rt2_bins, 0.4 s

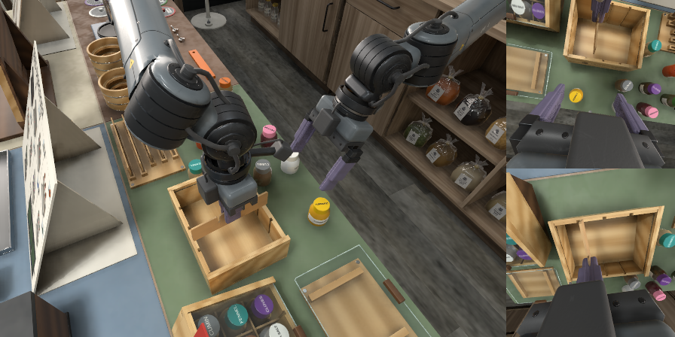R 434 -63 929, 0 0 -100, -65 -76 0, 2. L 303 52 959, 30 -30 -91, -71 -71 0, 94. Base. Camera 711 61 1415, -61 -19 -77, -31 95 1

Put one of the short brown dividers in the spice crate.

0 135 136 118 127 128 118 255 128 128 128 128 128 128 0 128 128 128
